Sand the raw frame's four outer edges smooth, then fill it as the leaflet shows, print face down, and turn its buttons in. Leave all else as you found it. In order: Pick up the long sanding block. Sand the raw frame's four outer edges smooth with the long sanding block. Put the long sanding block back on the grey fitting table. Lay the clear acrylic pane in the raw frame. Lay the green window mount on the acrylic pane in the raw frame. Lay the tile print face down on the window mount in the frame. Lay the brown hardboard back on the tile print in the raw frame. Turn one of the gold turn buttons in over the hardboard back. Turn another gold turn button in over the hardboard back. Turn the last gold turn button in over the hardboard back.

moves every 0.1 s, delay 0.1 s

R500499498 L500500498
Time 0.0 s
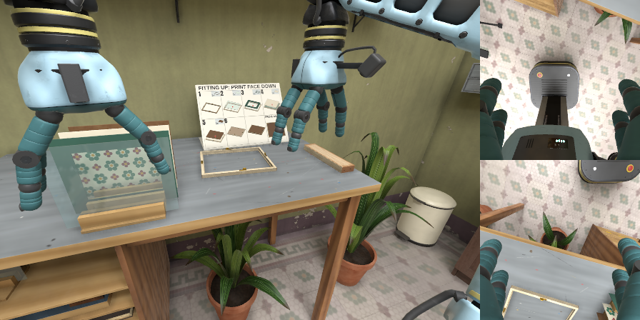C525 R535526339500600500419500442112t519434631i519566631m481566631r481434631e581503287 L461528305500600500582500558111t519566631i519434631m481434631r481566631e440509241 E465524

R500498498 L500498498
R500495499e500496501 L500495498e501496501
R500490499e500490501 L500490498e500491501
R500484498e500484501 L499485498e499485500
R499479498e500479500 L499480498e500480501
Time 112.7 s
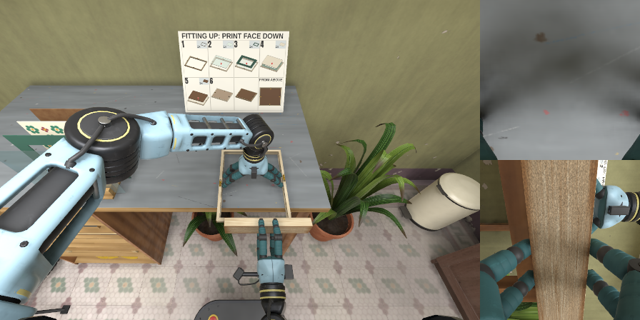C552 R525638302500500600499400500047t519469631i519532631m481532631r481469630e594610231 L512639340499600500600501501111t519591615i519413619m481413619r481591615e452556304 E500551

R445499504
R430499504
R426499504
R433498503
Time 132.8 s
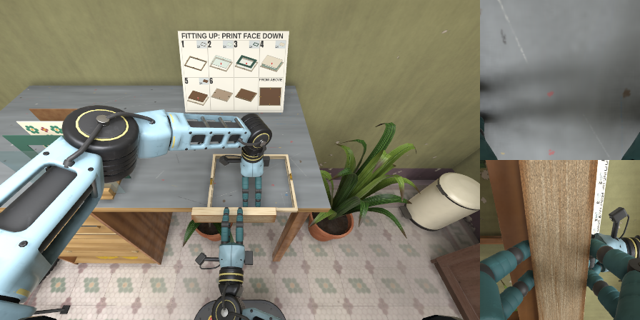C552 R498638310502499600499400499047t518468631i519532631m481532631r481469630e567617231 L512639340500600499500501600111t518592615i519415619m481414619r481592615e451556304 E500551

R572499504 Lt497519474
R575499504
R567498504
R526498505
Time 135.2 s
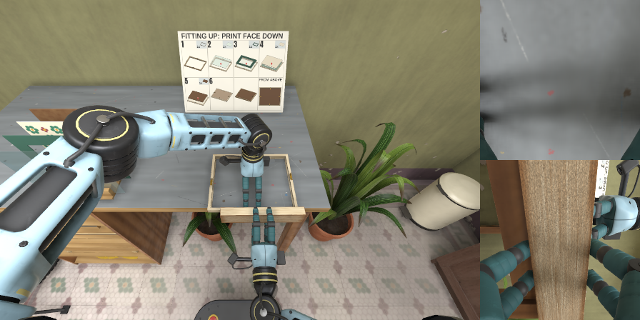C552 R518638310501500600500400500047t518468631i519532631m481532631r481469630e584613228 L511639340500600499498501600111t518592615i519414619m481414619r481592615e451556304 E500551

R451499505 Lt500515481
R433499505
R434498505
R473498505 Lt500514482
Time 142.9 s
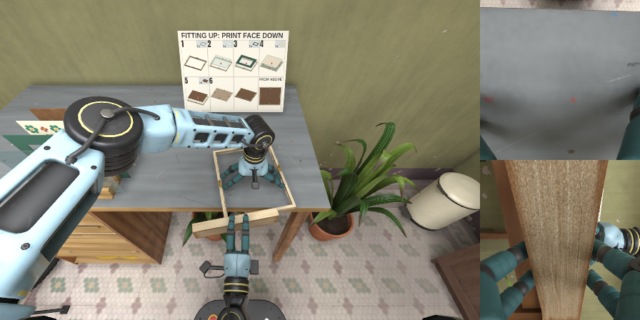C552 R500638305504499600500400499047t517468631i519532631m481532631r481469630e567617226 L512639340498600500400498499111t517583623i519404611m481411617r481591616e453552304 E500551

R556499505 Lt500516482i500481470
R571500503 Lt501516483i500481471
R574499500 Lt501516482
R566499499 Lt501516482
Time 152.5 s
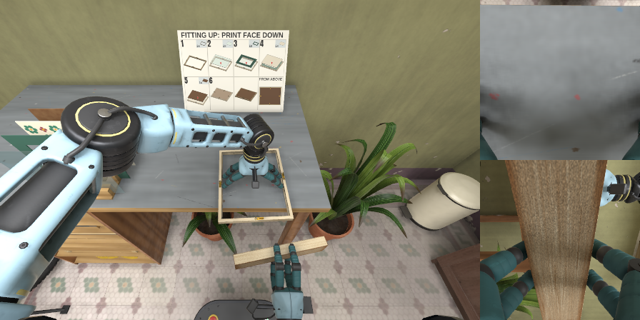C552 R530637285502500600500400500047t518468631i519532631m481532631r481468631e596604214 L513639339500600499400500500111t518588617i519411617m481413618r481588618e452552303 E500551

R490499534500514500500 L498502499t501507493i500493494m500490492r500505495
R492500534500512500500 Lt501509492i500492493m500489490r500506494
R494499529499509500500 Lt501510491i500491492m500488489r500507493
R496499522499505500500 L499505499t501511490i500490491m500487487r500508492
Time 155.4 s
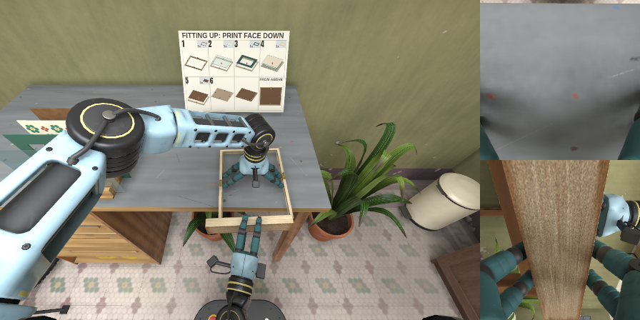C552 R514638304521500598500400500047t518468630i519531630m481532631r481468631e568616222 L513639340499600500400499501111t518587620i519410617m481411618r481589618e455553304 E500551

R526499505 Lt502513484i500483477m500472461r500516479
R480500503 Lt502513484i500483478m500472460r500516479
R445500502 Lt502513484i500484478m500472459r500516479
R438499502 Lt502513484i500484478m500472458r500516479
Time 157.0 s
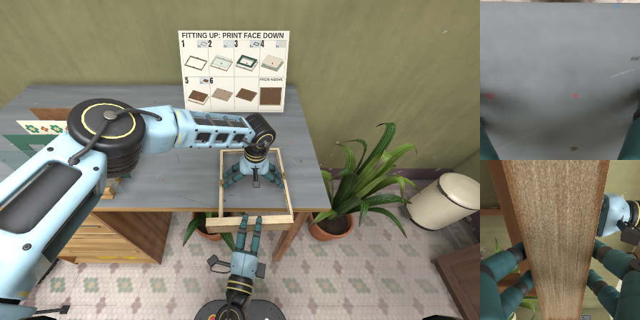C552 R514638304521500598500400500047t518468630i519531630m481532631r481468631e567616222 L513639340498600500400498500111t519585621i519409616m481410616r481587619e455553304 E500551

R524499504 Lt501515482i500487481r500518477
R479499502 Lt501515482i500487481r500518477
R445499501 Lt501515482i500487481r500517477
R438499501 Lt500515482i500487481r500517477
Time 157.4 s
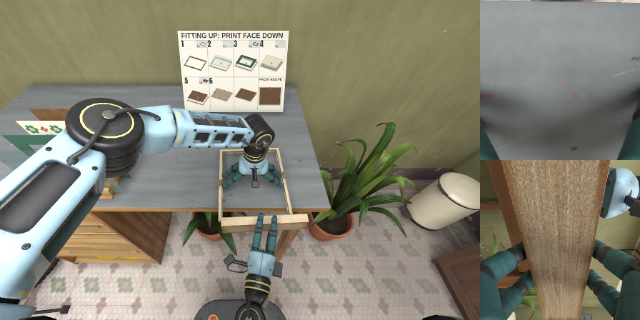C552 R519638305521500598500400500047t518468630i519531630m481532631r481468631e576614221 L512639340498600500400498500111t520585621i519408616m481410616r481587620e453553304 E500551

R475499503 Lt500515482i500487481r500517477
R521499504 Lt500515482i500487481r500517477
R555499505 Lt500515482i500487481r500517477
R562499505 Lt500515482i500487481r500518477
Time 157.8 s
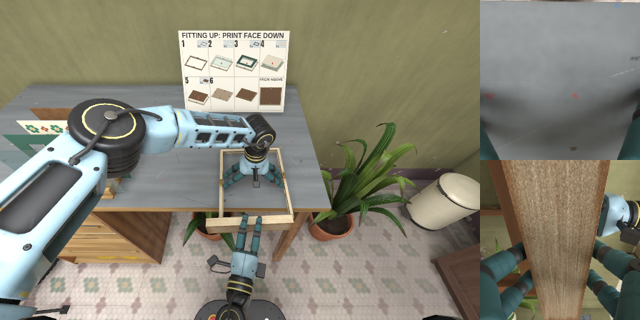C552 R514638304521500598500400500047t518468630i519531630m481532631r481468631e568616222 L513639340498600500400498500111t519585621i519408616m481410616r481587620e455553304 E500551

R524499504 Lt500515482i500487481r500518477
R478499502 Lt500515482i500487481r500517477
R445499501 Lt499515482i500487481r500517477
R438499501 Lt499515483i500487481r500517477
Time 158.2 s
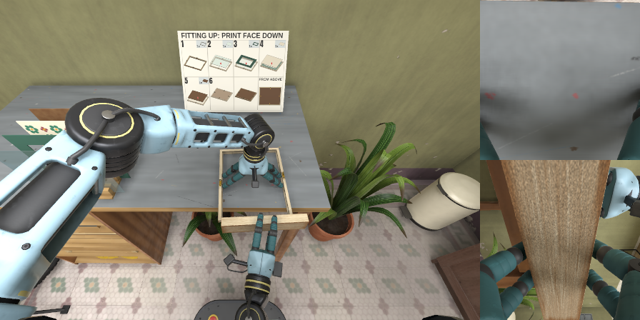C552 R519638305521500598500400500047t518468630i519531630m481532631r481468631e576614221 L512639340498600500400498500111t519585621i519408616m481410616r481587620e453553304 E500551

R475499502 Lt499515483i500487481r500517477
R521499504 Lt499515482i500487481r500518477
R555499505 Lt499515482i500487481r500518477
R562499506 Lt499515483i500487482r500518477
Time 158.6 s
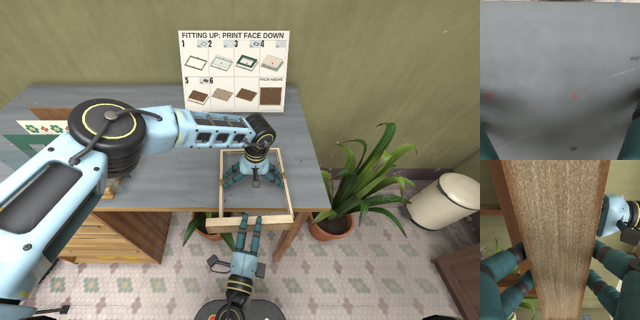C552 R514638304521500598500400500047t518468630i519531630m481532631r481468631e567616222 L513639340498600500400498500111t519585621i519408615m481409616r481587620e455553304 E500551

R525499504 Lt499515482i500487481r500518477
R480499502 L501506497t499515483i500487482r500518477
R445499501 Lt499515483i500487482r500518477
R438499501 Lt499515483i500487482r500518477
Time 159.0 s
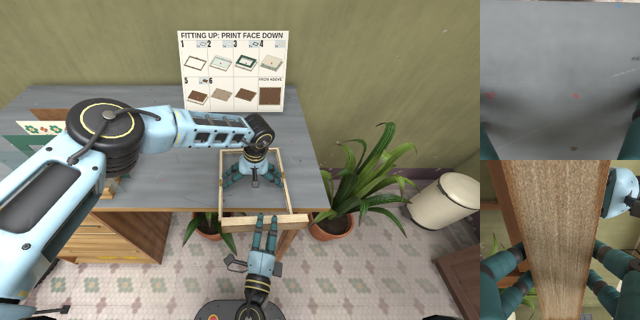C552 R519638305521500598500400500047t518468630i519531630m481532631r481468631e575614221 L512639340498600500400498500111t519585622i519408615m481409616r481587620e453553304 E500551

R474498503 Lt499515483i500488482m500473456r500518477
R521499504 Lt499515483i500488482m500473456r500518477
R555499505 Lt499515483i500488482r500518477
R566499505 Lt499515482i500488482r500518476
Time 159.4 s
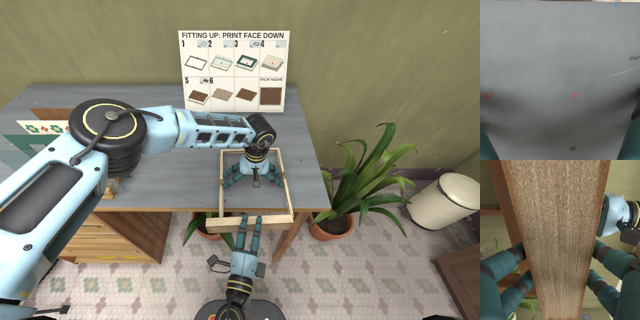C552 R514638304521500598500400500047t518468631i519531630m481532631r481468631e568616222 L513639340497600500400497500111t519584622i519407615m481409615r481586621e455553304 E500551

R549499505 Lt499515482i500488482r500519476
R526499504 Lt498515482i500488482r500518476
Lt498515483i500488482r500518477
Lt499515483i500488482r500518477
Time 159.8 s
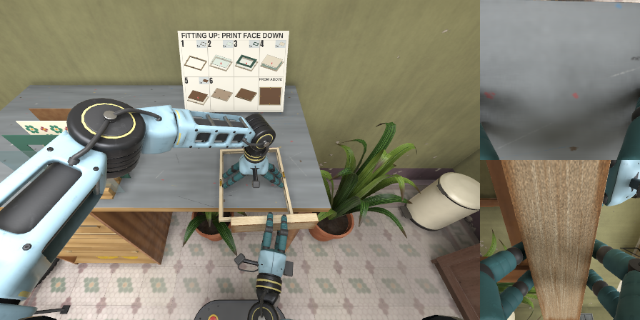C552 R528638305521500598500400500047t518468631i519531630m481532631r481468631e582613220 L512639340498600500400498499111t519585622i519408615m481409615r481586620e454553304 E500551

Lt499515482i500488482r500518476
R501499500501500500500 Lt499515482i500488482r500518476
R502499492501497500500 Lt499515482i500488482r500518476
R502499481501494500500 Lt499515482i500488481r500518476
R501499469500490500500 L501501497t499515483i500488482r500518477
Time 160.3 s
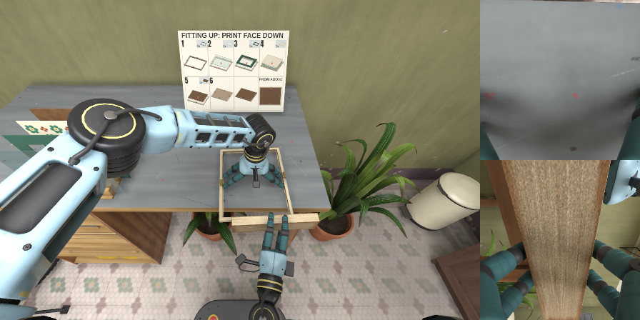C552 R529637304520500598500400500047t518468631i519531630m481532631r481468631e583612220 L513639340498600500400498499111t518585622i519408615m481409615r481586620e454553303 E500551

R500499463500488500500 L501497497t499515483i500488482r500518477
R501499463500488500500 L501492498t499515483i500488482r500518477
R501500467501490500500 L500489499t499515482i500488482r500519476
R500500478501493500500 L499491499t499516482i500489483r500520475
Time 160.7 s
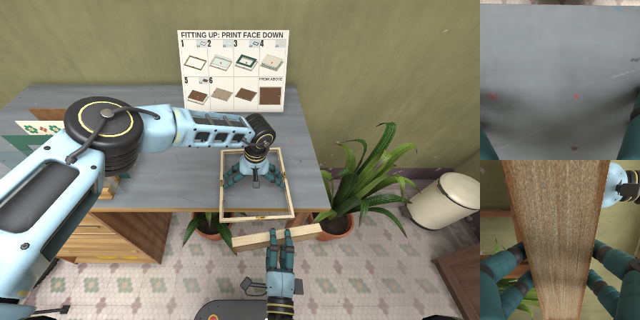C552 R529637293507500600500400500047t518468631i519531630m481532631r481468631e592608216 L513638339499600500400499500111t518583623i519406613m481407614r481584622e453552303 E500551

Lt499516483i500490484r500521475
Li500490484r500521474
Lt499518480i500490484r500521474
Lt499518482i500490484r500521474
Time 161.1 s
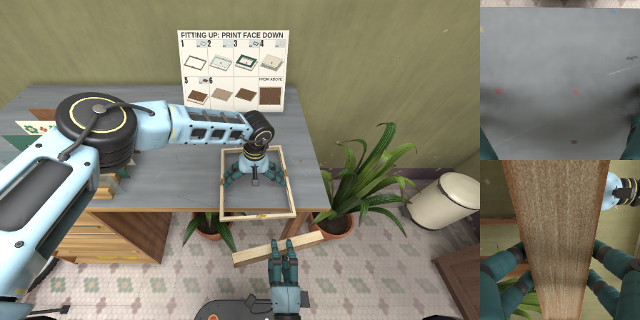C552 R529637288501500600500400500047t518468631i519531630m481532631r481468631e595605215 L513636339500600500400500500111t518582621i519405613m481406613r481583622e452551304 E500551

Lt500520480i500490484r500521475
Lt500520478i500489483r500520475
Lt501519480i500489483r500520476
L499499499t501517481i500489482r500519476
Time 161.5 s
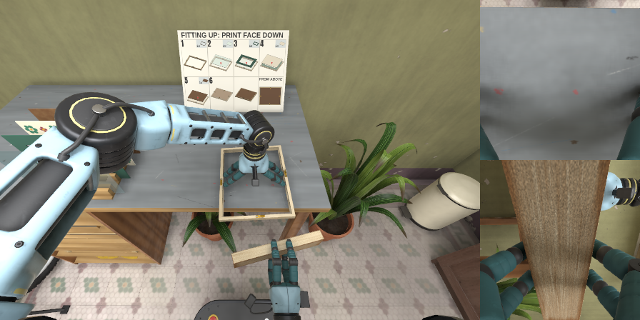C552 R529637288501499600500400499047t518468631i519531630m481532631r481468631e595605215 L513636339500600500400500500111t517584622i519407614m481408615r481585621e452551304 E500551

Re501501507 Lt501516482i500488482r500519476
R499499499e505503522 Lt501515482i500488482r500519476
Re508504536 Lt501515483i500489483r500519476
Re508505544 Lt502516483i500489483r500520475
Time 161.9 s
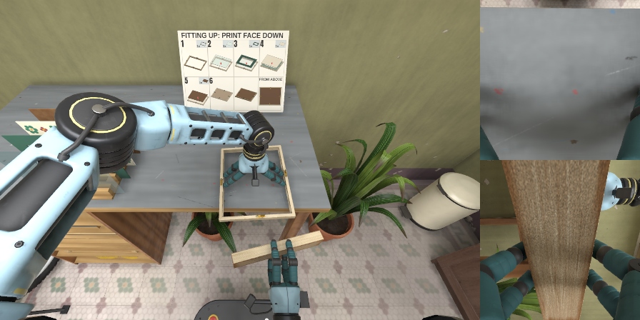C552 R528637288501499600500400499047t518468631i519531630m481532631r481468631e596606218 L513636339500600500400500500111t517583623i519406614m481407614r481585622e452551304 E500551

Re505504546 Lt502516483i500489483r500520475
Re502503546 Lt502516483i500489483r500520475
Re499501545 L499499499500503500500t502516483i500489483m500475458r500520475
R496500501497500500500e497501533 L499499499500520500500t502516483i500489483r500520475
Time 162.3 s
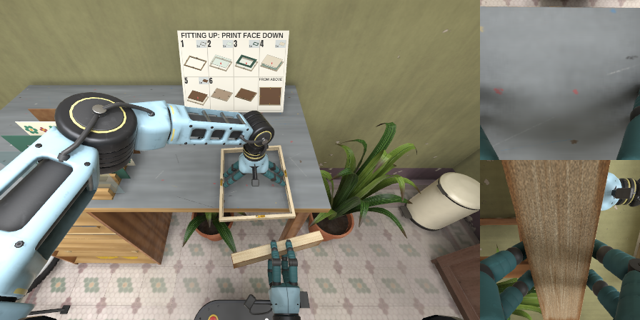C552 R528637287501499600501400499047t518468631i519531630m481532631r481468631e598607233 L513636339500600500400500500111t518583623i519406614m481407614r481584622e452551303 E500551

R491500504493501500500e495502519 L500499499500541500500t502516483i500489483r500520475
R483500506486501500500 L500499499500557500500t503516483i500489483r500520475
R477499508482500500500 L499499498500564500500t503516482i500489483r500520475
R472499509479499500500 L499499498500566500500t502516482i500490483r500520475
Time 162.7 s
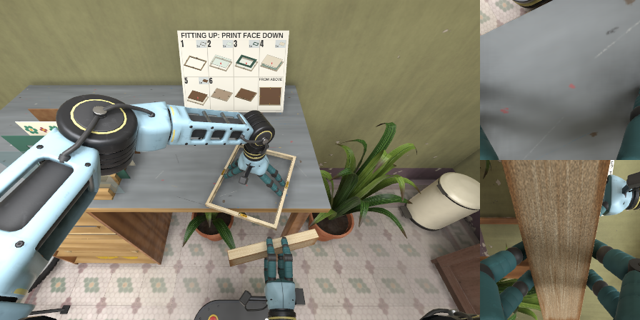C552 R525638289502510599500400510047t518468631i519531630m481532631r481468631e596608241 L513636339500600499412500548111t518583623i519406613m481407614r481585622e452551303 E500551

R471499510478499500500 L499500499500566500500t502516482i500490483r500520475
R472498510477499500500 L499500500501565500500t501518480i500490484r500520475
R474498509477499500500 L498499500500563499500t501518480i500490484r500520475
R481497507477499501500e485506507 L490499503501545500500t500518480i500490484r500520475
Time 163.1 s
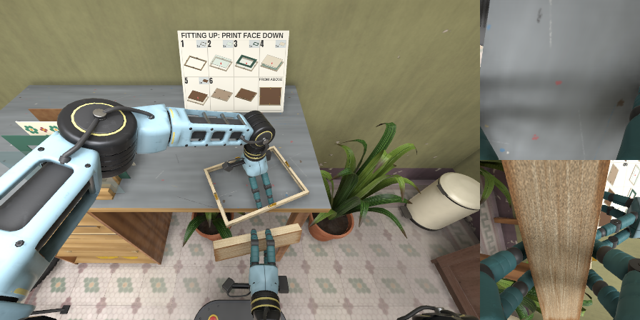C552 R516639293501536593500407536047t518468631i519531630m481532631r481468631e591611242 L513636339500600500473500596111t520583623i519405613m481407614r481585622e451553303 E500551

R488497504478500501500e489504507 L480499507501524500500t500516483i500490484r500520476
R495496502478500501500 L468499513502508500500t500516483i500490484r500520476
R499496501478500500500 L460499517t500516483i500490484r500520476
R500496501477500500500 L455500519502499500500t500516483i500490484r500520476
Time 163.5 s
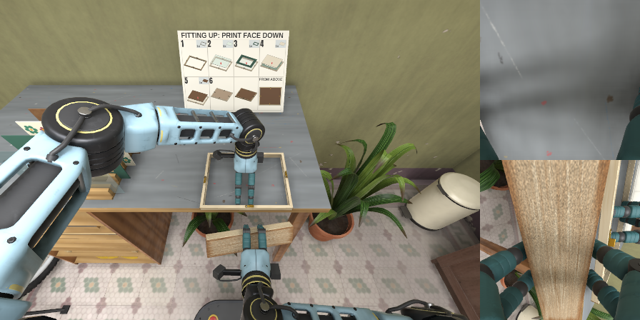C552 R512638294501560580501420560047t518468631i519531630m481532631r481468631e587612244 L505636342500600501504499600111t520583623i519406613m481407614r481585621e446553304 E500551

R501497501477500500500 L454500520502499500500t499516483i500490484r500520476
R502496501478500500500 L461501517t499516483i500490484r500520476
R503494501478500500500 L470504513t499516483i500490484r500520476
R505491502478500500500e489501511 L482506507501500501500t499516483i500490484r500520475
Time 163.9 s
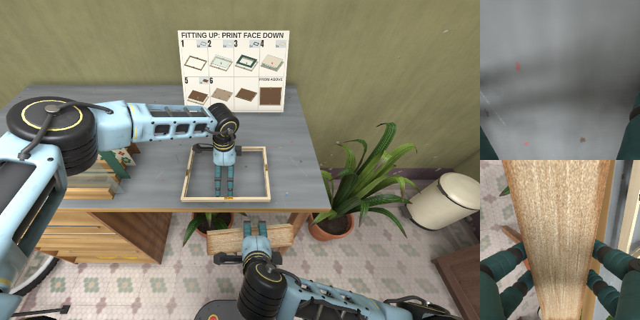C552 R513638295501580560500440580047t518468631i519531630m481532631r481468631e585613245 L491637349500600503504497600111t520583623i519406613m481407614r481585622e436552303 E500551

R508487502478500500500e488501514 L492508503t499516483i500490484r500520475
R509485503478500500500e487501515 L498507500t499516483i500490484r500520475
R508483503478499501500e492496527 L500505499t498516483i500490484r500520475
R500483504482497502500e514474564 L500504498t498516483i500490484r500520475
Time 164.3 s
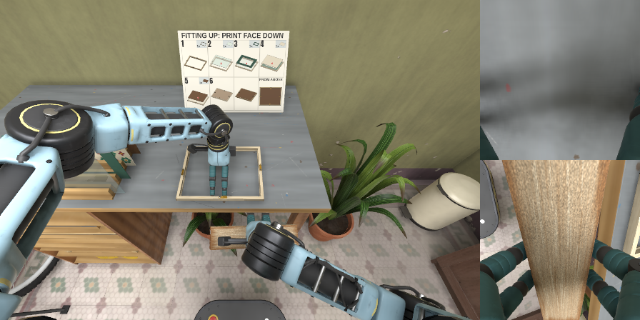C552 R515634295500593537500463593047t518468631i519531630m481532631r481468631e580614249 L487639351499600504504496600111t520583623i519406613m481407614r481584622e434553303 E500551

R506487503484499500500e534448587 Lt498516483i500490484r500520476
R513491503485502498500e533449571 Lt498516483i500490484r500520475
R516492503484503497500e521465541 L500502497498499499500t499509491i500501499m500494493r500509490
R513489505483501499500e510478522 L500500495496497499500t499507493i500504502m500502501r500506494
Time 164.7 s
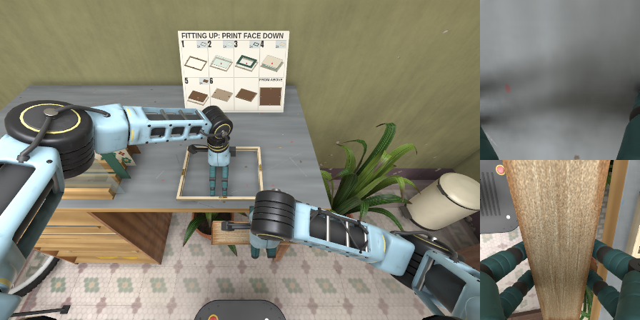C552 R517630296500598519499481598047t518468631i519531630m481532631r481468631e588602271 L488639351499600505504495600111t519583623i519406613m481407614r481584622e434553303 E500551

R513489509485496499500e509479519 L500498493495496500500t499498498i500513507m500511507r500496500
R515491516490490498500e514475518 L500495494t500500499i500511507r500497501
R518495522495485497500e517470518 L500491496t500495502i500506503m500504502r500495503
R519498526500481497500e519467516 L500487498t500496502i500503502m500504502r500496502
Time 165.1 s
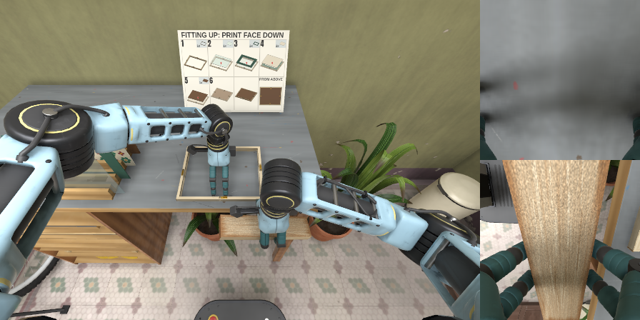C552 R522627299501600503491497600047t518468631i519531630m481532631r481468631e592593278 L488638349500600500500500600111t519584620i519418621m481416620r481583620e434553303 E500551

R519499529502479497500e518471512 L499482498t500497502i500504503m500503502r500496503
R519499530503478497500 L496474498t500490505i500517508m500516508r500483508e493485500
R519499529503478497500 L489469495t500499501i500502501m500502501r500497501e485480497
R519499529503478497500 L474465491i500496498m500499500r500502499e472476493
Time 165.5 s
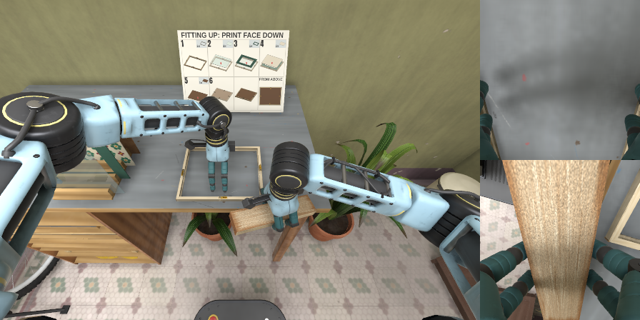C552 R528627309504600505466496594047t518468631i519531630m481532631r481468631e597584283 L487632348500600500500500600111t519576624i519427626m481424625r481574626e432550302 E500551

R519499528503478497500 L460465487e459476487
R519499529503478497500 L449465484m500498499r500504498e451477481
R519499529503479497500 L445465482
R519499529504479497500 L443465481
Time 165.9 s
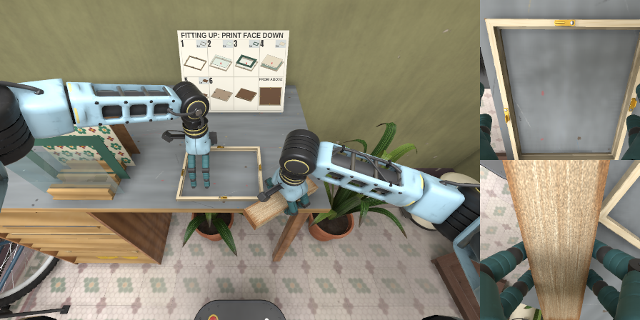C552 R535627320505599509442495581047t518468631i519531630m481532631r481468631e601579283 L473620344500600501500499600111t519579623i519421623m481421623r481579623e419541298 E500551

R519499528504478497500 L443465481
R520499528504478497500 L443465481
R520499529503478497500 L443465481
R520499529503478497500 L443465481
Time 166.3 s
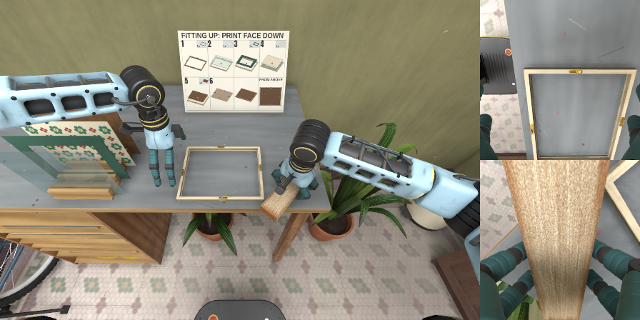C552 R542627331505599515423495563047t518468631i519531630m481532631r481468631e604575283 L454607338500600501500499600111t519579623i519420623m481421623r481579623e402536287 E500551

R520499529503478497500e504496499 L443465482
R520499528503478497500 L444465482
R519499528504478497500 L443465481
R519499529504478497500 L443467481
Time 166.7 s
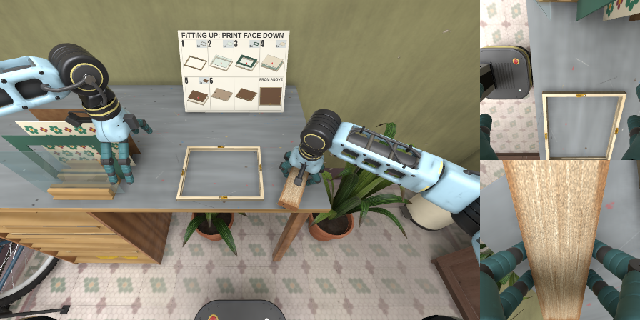C552 R549627341504598519408496540047t518468631i519531630m481532631r481468631e606573282 L434595332500600501500499600111t519579623i519420623m481421623r481579623e389535273 E500551

R520499529504478497500 L441471480
R520499529503478497500 L439478480
R519499526503479498500 L437483479
R515499522503483498500 L436488479
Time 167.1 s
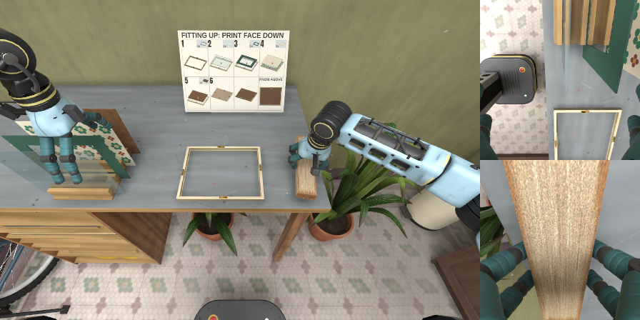C552 R556627352502597523401498514047t518468631i519532630m481532631r481468631e607571283 L413586326500600501500499600111t519579623i519420623m481421623r481579623e381538258 E500551

R511499515503488499500 L435489478
R506499508 L435491478
Ri501467489m501465487r501535487 L439491479499499501500
L449493483
